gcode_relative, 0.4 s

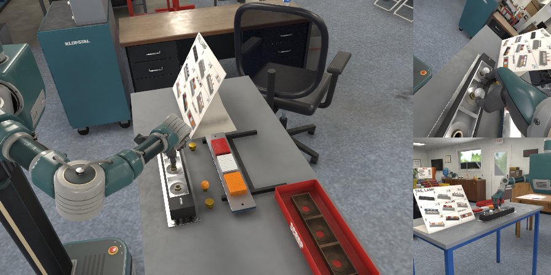R 488 -39 78, 0 0 -100, -10 99 0, 18, tips 15 31 124, 24 64 125, 6 63 125, -10 43 56, -22 42 51. Base. Camera 548 -892 828, 5 78 -62, 99 -11 -5

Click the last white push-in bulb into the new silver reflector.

G91 G1 X0.1 Y0.0 Z-6.5 A0.0 B0.0 C0.0 S3.1
M100 (middle) 0.3 -0.1 -1.0
